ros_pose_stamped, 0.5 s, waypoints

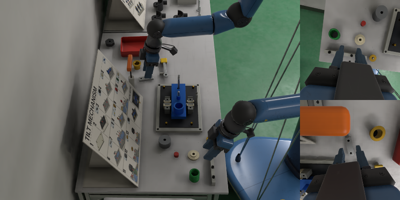R 546 -361 41, 19 -5 -98, -25 -97 0, 34. L 524 128 81, 39 -18 -90, -42 -91 0, 35. Base. Camera 999 860 1286, -24 -63 -74, -92 39 -4
right_pose: {position: {x: 0.5464, y: -0.3613, z: 0.0413}, orientation: {x: 0.987, y: -0.124, z: 0.100, w: 0.012}}
right_gripper: {position: 0.0342}
left_pose: {position: {x: 0.5237, y: 0.1281, z: 0.0813}, orientation: {x: 0.952, y: -0.212, z: 0.214, w: 0.048}}
left_gripper: {position: 0.0346}
base: {forward: 0.0000, left: 0.0000, turn_left: 0.000}

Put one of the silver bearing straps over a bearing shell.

right_pose: {position: {x: 0.5471, y: -0.3605, z: 0.0225}, orientation: {x: 0.987, y: -0.124, z: 0.100, w: 0.012}}
left_pose: {position: {x: 0.5237, y: 0.1281, z: 0.0813}, orientation: {x: 0.953, y: -0.211, z: 0.213, w: 0.048}}
base: {forward: 0.0000, left: -0.0001, turn_left: 0.000}
